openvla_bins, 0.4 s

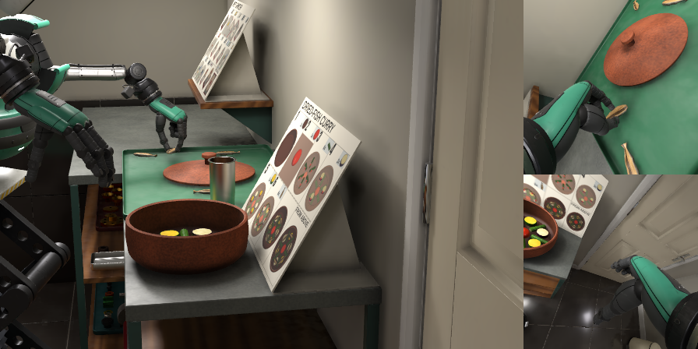R -289 1 1243, 1 96 27, 100 2 -9, 96, tips 15 -12 123, 21 106 124, 4 106 125, -13 107 122, -28 104 102. L -246 -77 2290, 1 95 32, -97 -7 24, 6, tips 15 -32 124, 16 -62 126, 7 -44 69, -10 -40 61, -21 -40 56. Base. Camera 582, 0 -96 -27

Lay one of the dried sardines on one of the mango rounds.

128 128 128 128 128 128 255 128 128 128 128 128 128 128 128 128 128 128 128 128 128 128 156 115 73 128 123 124 0 128 128 128 128 128 128 128 128 125 128 128 126 128 127 126 128 128 128
